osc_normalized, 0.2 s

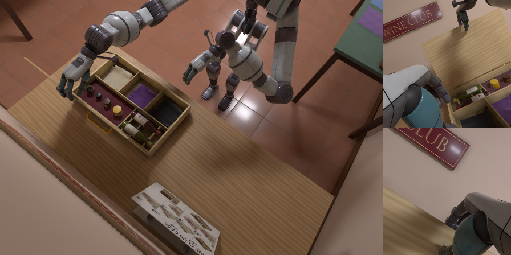R 1125 -257 1260, 48 -1 -88, 88 -3 48, 26, tips 21 35 153, 31 82 155, 6 82 154. L 664 21 1117, 30 -18 -93, -95 2 -31, 45, tips 22 -25 153, 30 -91 155, 6 -91 154. Base. Camera 1327 399 2197, -37 -17 -91, -58 81 8

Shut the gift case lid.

[-0.030, 0.000, 0.006, 0.000, 0.000, 0.000, 0.72, 0.005, 0.047, -0.013, -0.006, -0.028, -0.011, 0.000, -0.011, -0.006, 0.000, 0.000, 0.000, 0.000, 0.000, 0.000, 0.24, 0.000, 0.000, 0.000, 0.000, 0.000, 0.000, 0.000, 0.000, 0.000, 0.000, 0.000, 0.000]
